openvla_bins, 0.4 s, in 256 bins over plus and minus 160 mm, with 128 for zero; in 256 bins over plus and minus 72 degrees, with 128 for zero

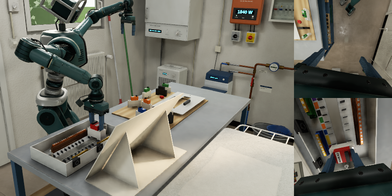R -231 128 1252, -4 94 34, -84 -22 50, 45. L -141 -476 1998, -4 94 33, -70 -26 67, 110. Base. Camera 624, 4 -94 -34

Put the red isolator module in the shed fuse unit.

128 130 129 128 128 128 74 128 128 128 128 128 128 255 128 128 128
